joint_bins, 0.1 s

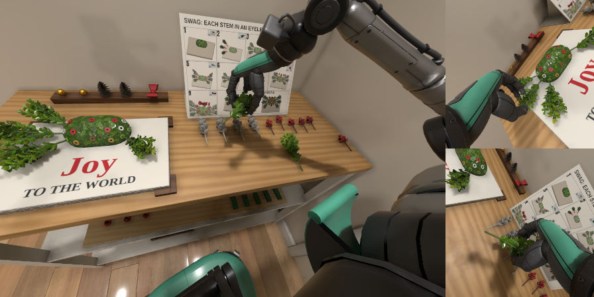R joints 127 87 -89 130 90 -82 28, 444 -279 943, -13 -7 -99, 95 27 -14, 34, tips 15 24 124, 24 71 125, 6 75 126, -10 43 56, -22 42 51. L joints 113 68 -87 101 100 -58 -8, 593 234 922, 7 -5 -100, -76 65 -8, 22, tips 15 -28 124, 24 -65 126, 6 -65 125, -10 -40 66, -22 -39 60. Torso joints 132. Base. Head -30 36. Camera 195 -44 1160, 51 -40 -76, -48 -87 14

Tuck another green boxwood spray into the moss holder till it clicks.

138 112 113 124 122 126 152 50 128 128 128 128 128 128 128 128 128 128 128 128 128 128 128 128 128 127 128 128 129 128 60 128 128 128 128 128 128 128 128 128 128 128 128 128 128 128 129 128 128 128 128 128
